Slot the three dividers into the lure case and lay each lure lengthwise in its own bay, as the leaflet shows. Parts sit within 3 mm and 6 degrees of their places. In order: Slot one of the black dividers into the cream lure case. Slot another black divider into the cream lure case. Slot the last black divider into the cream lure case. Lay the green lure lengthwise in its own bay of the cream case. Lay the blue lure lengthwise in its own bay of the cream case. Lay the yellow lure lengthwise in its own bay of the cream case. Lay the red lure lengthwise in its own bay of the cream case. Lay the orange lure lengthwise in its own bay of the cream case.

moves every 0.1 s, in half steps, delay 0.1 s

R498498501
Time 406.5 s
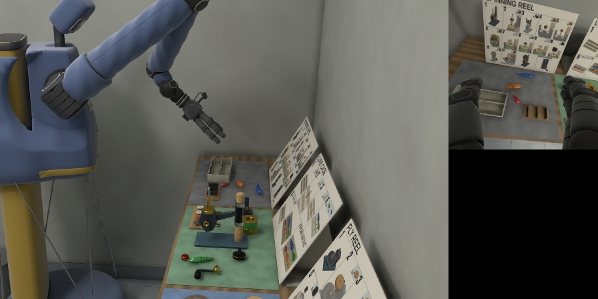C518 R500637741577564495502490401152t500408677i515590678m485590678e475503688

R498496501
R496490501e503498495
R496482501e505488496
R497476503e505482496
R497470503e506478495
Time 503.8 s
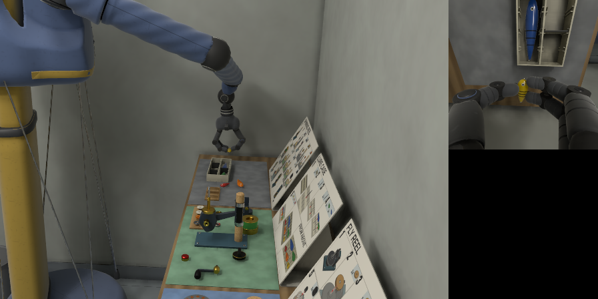C518 R511679813512599509401511511011t500481659i515515660m485515660e493555707

R467466407520496477500e529458360
R462474393513496481500e509490352
R461488383505496490500
R463504381494496502500
R465520384485496519500
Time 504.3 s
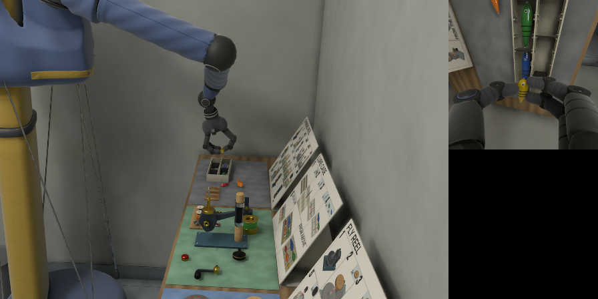C518 R502674782526594520404525509011t500481659i515515660m485515660e498548665

R469532394478496530500
R478540411475496535500
R482536431476496534500e502498509
R486526454483498526500
R492514473488498516500
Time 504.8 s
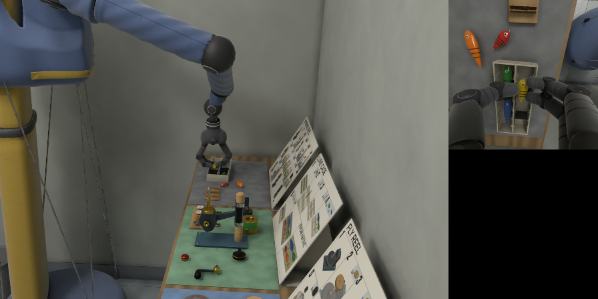C518 R495683760500600503400500504011t500481659i515515660m485515660e497548660

R494506487
R499500498497500503500
R498498501
hold
hold
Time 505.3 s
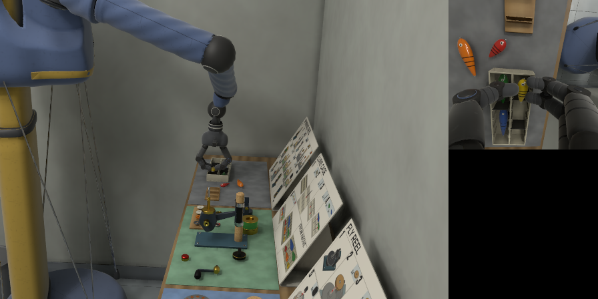C518 R495684758497600500400497503011t500481659i515515660m485515660e497548661

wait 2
R497506503500498500500
R497512503500494500500
R497514503
R498510501
hold
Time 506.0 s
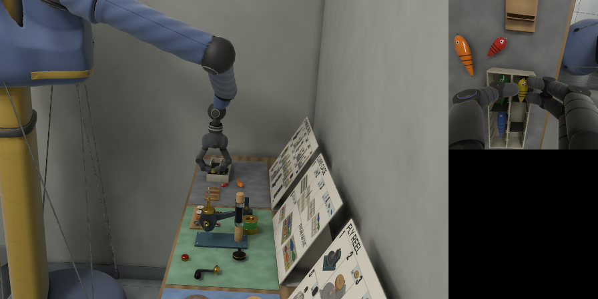C518 R495687758496600500400496501011t500481659i515515660m485515660e497550663

R498500501
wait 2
Rt500503498i500497498m500497498
Rt500501499i500499499m500499499
Rt500499500i500501500m500501500
Rt500498500i500502500m500502500
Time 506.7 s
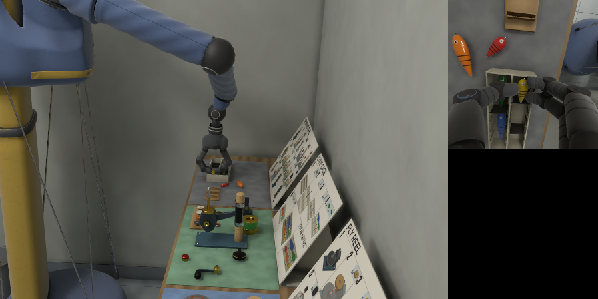C518 R495687758497600500400497501011t500481659i515515660m485515660e497550663

Rt500496500i500504500m500504500
Rt500495500i500505500m500505500
Rt500487502i500512500m500512500
Rt500486502i500511500
Rt500487502
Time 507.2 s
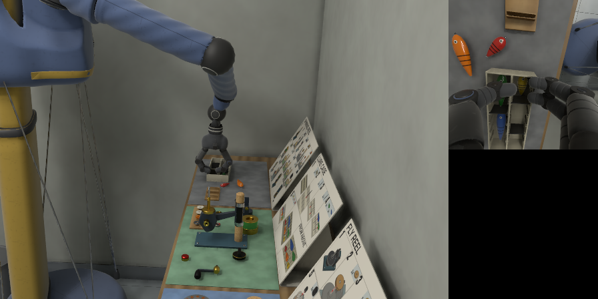C518 R495687758497600500400497501027t500473659i515523660m485523660e497550663

Rt500491502
Rt500494501i500501500
Rt500500499
Rt500503499
Rt500506499
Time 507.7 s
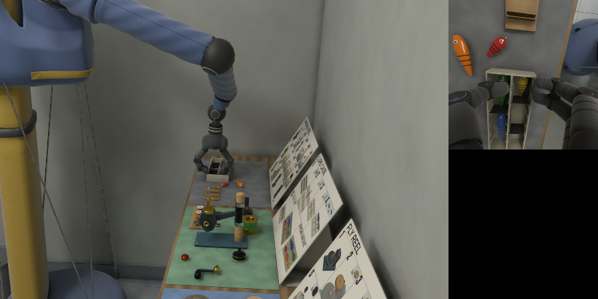C518 R495687758497600500400497501043t500463659i515529660m485528660e496550663

Rt500506500
Rt500505500
Rt500502500
hold
hold
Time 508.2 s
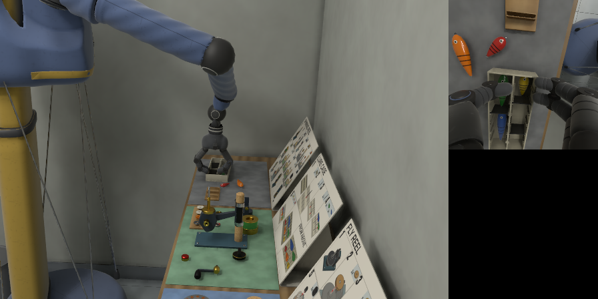C518 R495687758496600500400496501036t500470659i515529660m485528660e497550663

R496480501t500493502i500509504m500509504
R496460501t500486511i500517517m500517517
R489446502t500476517i500524517m500524517
R476446503500502503500t500472514i500521510m500521510
R461464504500504506500t500471507i500523503m500523503
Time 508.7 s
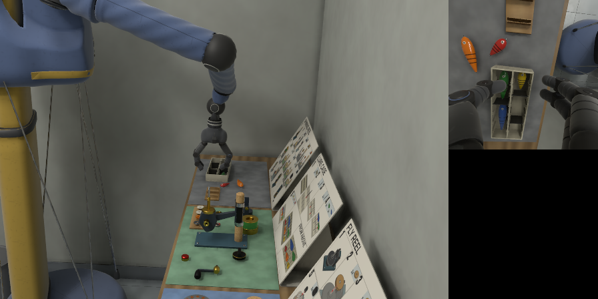C518 R493679759497600501400497501075t500451672i515549676m485549676e497547661

R451484505500504506500t500473502i500524501m500524501
R447498506500502506500t500474500i500531501m500531501e498508507
R449500505500502506500t500483500i500525500m500525500
R449500505500504506500
R450500504500504506500t500494500
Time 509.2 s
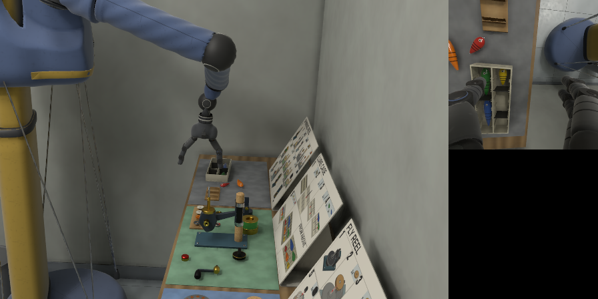C518 R481676760492600501400492504152t500412677i515588678m485588678e497547661

R454500503500504506500t500496499
R463500503
R479498503500500503500
R491498502
hold
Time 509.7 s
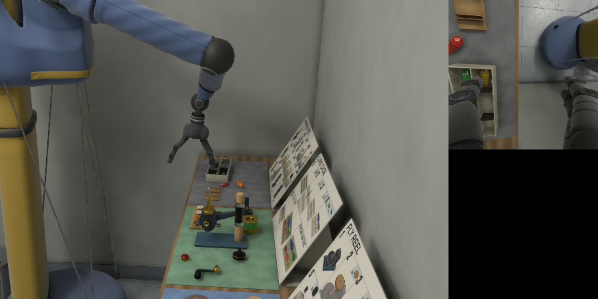C518 R472677760488599501401488506152t500408676i515591678m485590678e496550661

hold
hold
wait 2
R497512500
R497526500498500501500
R497532500
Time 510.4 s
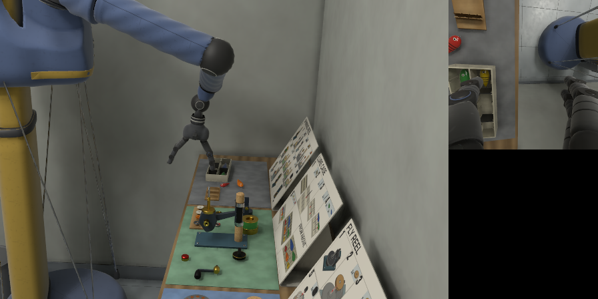C518 R472680760488599501401487506152t500408676i515591678m485590678e496552661

R498528501
R498522501
R498514501
hold
R496504501
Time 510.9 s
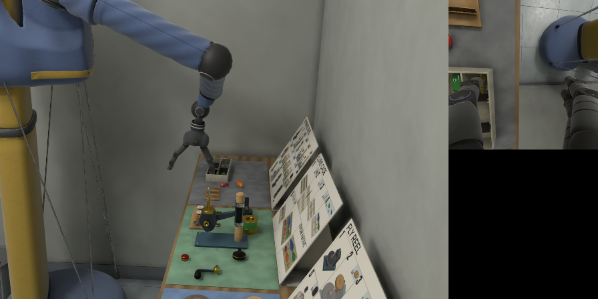C518 R472685760489599500401489506152t500408676i515591678m485590678e495554662

R498504504
R498502507500502503500
R497502508500504503500t500500501
R497502508500504503500t500501501
hold
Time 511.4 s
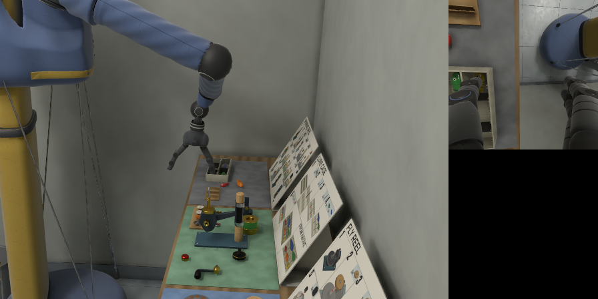C518 R472685761489599501401489508152t500407676i515591678m485590678e495555663

hold
R497496500
R497490500t500503501
R496478501
R497466503e507480496
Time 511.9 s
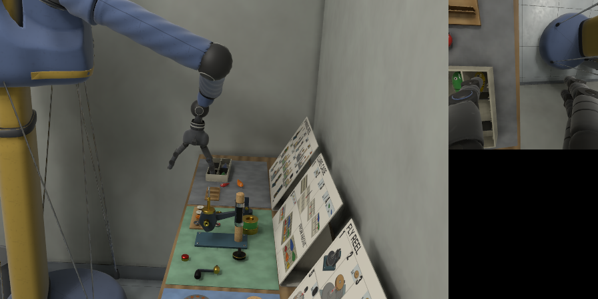C518 R472684761489599501401489508152t500408677i515591678m485590678e495555663

R497464503t500499500e509476495
R498470501
R498484501
hold
R497498500
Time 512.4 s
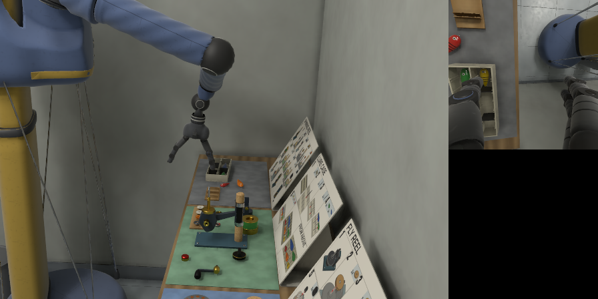C518 R472677762488599501401488508152t500408677i515591678m485590678e496550662

hold
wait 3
R511492501503494492500
R527486498510486481500
R546478495515476468500
R563472493516468457500
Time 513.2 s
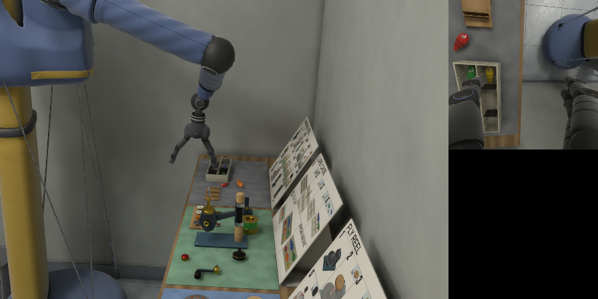C518 R476676761497600505400497501152t500408677i515591678m485590678e497547657

R580470494513462451500
R594474492509456452500e500466445
R611488493499448472500e507456465
R619504494489444491500e512454495
R612516495484448506500e514462519
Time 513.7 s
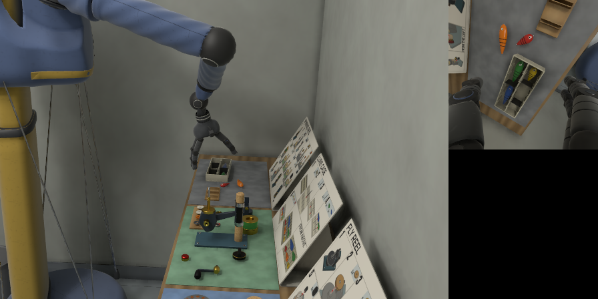C518 R502671759524596515412529462152t500408677i515591678m485590678e498537650

R594518498485458513500e514472531
R567514497489470512500
R540506497494480508500
R517500498497490503500
R503496500
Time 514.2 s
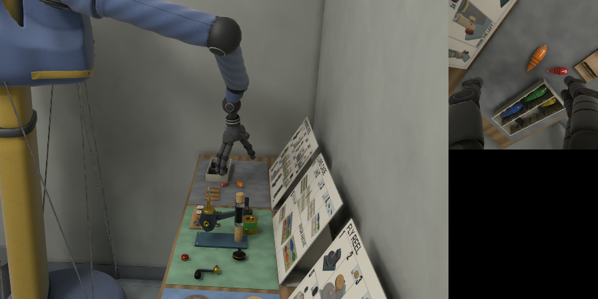C518 R521675758511599511427516434152t500408677i515591678m485590678e501532656

hold
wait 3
R498498501
hold
hold
R505508493500498500500
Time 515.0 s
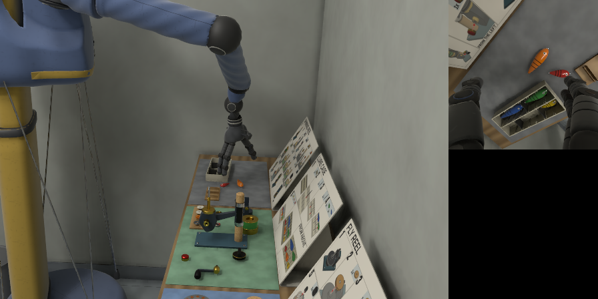C518 R522675758512599511427516434152t500408677i515591678m485590678e501532656

R514522485
R511534485500498500500
R505540493
R497538500
R499530498
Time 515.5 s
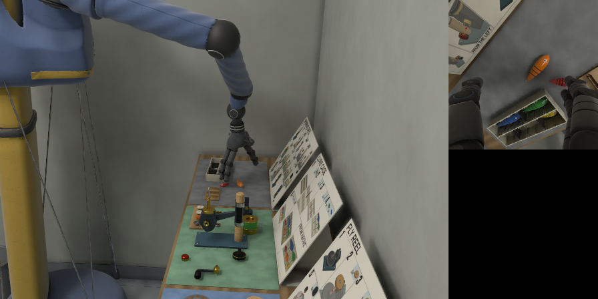C518 R524683755511599511428516433152t500408677i515591678m485590678e500538657

R508514491
R515506481
R517504477i500498501m500498501
R515500481
R509488489m500496502
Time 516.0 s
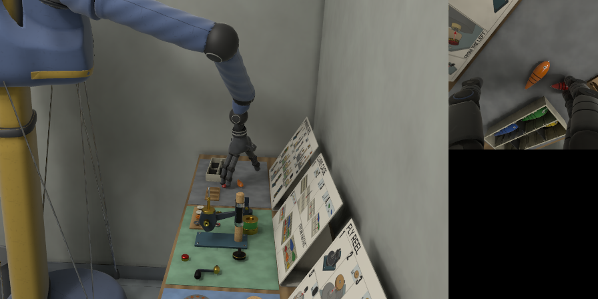C518 R527686752510599510427514433152t500408677i515591678m485594677e499538655

R503472497m500495503e504482489
R498458501m500497501e506472492
R497452503m500499500e505474490
R496468501m500501499
hold
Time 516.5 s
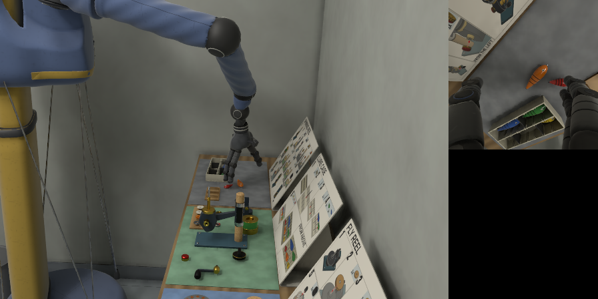C518 R528678751512599511428516433152t500408677i515590678m485589679e500532652

R497498500
hold
R497498500499498498500t500504500i500496500m500496500
R488500492496486501500t500512500i500488500m500488500
R474504483493472501500m500488500
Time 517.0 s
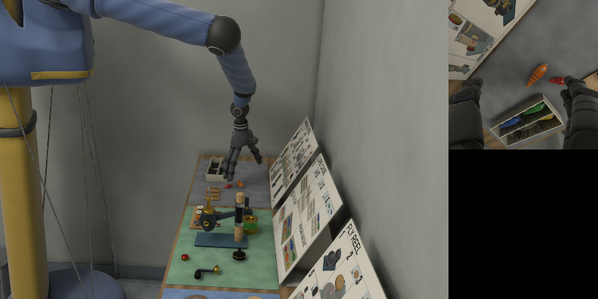C518 R528678751512599511429516432152t500410677i515587679m485587678e500532652

R465508472491454502500t500510499i500490499m500489499
R461510468489440502500t500507499i500490499m500489499
R465510469489430502500t500506500i500489500m500489500
R469508477490426501500t500506500i500488500m500487500
R474506480491426502500t500507500i500488500m500487500e500498500
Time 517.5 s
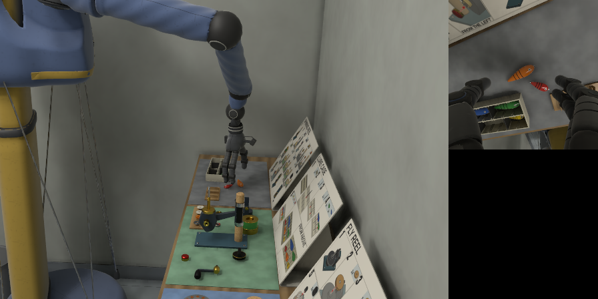C518 R519681743506600506472507404121t500425677i515569678m485568678e502527654

R477504483491424502500t500508500i500488500m500488500e500500503
R476506481494424502500t500508499i500488500m500487500e497510497
R478506484496424501500t500508500i500488500m500487499e498508494
R480506483496428501500t500509500i500488497m500488495e500502500
R483502486496436501500t500510500i500488492m500488488e497510497
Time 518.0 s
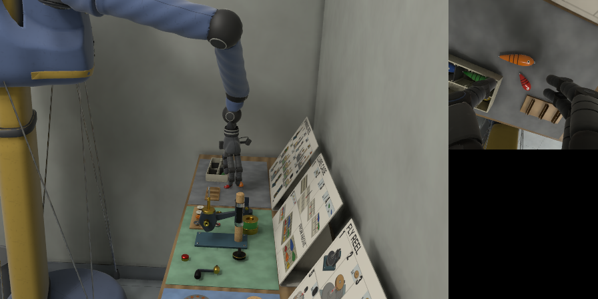C518 R513684738502600502541501409091t500437677i515551678m485549677e501527653

R484504488497452503500t500501500i500487486m500487484e495516491
R488504492497468503500t500495500i500488485m500489487
R492502497498484501500i500489490m500491493
Ri500497495m500497498
R494502500497498500500i500498499m500497500
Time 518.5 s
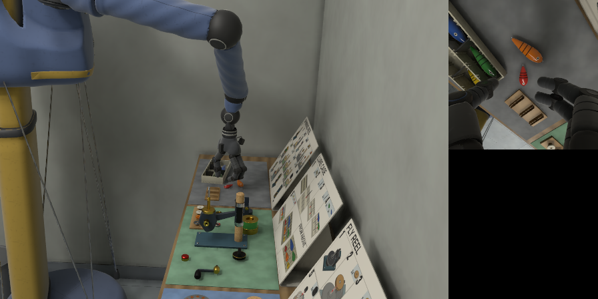C518 R511684736500600501568501427070t500438677i515532661m485531660e501528652

Rt500504500i500498499m500499499
Rt500516500i500492498m500494498
R496502498t500529498i500487495m500488495
Rt500537495i500484494m500485494
Ri500489495
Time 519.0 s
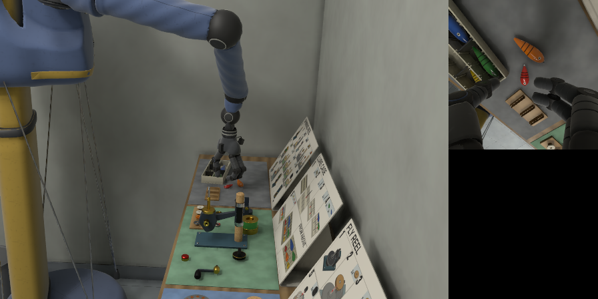C518 R510684736499600501569501427048t500452676i515523657m485522657e501528652

Rt500516497m500495498
Rt500516492i500480498m500480498
Rt500502491i500505506m500505506
Rt500495482i500517506m500516506
R497502500500498500500t500503487i500508505m500508505
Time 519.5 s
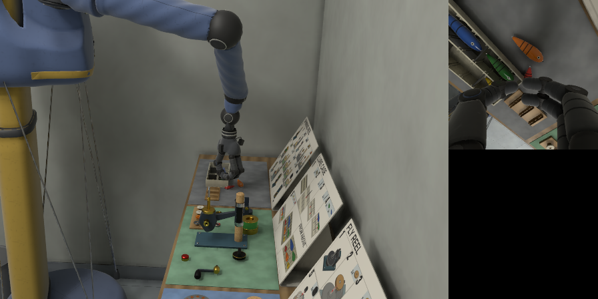C518 R511684736500600500569500427008t500480665i515510657m485510657e501528653

R500516497500490500500t500498495i500508502m500508502
R503532497500484497500t500500501
R502540499500486497500t500496503
R500540500499492498500
R502544496499496498500t500496507
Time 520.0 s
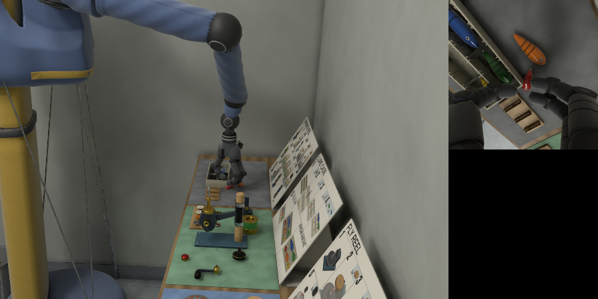C518 R511689736500600500575500434021t500479652i515522660m485522660e501531655

R503546495t500495509
R503546492t500494512
Rt500493513
Rt500493515
Rt500492516
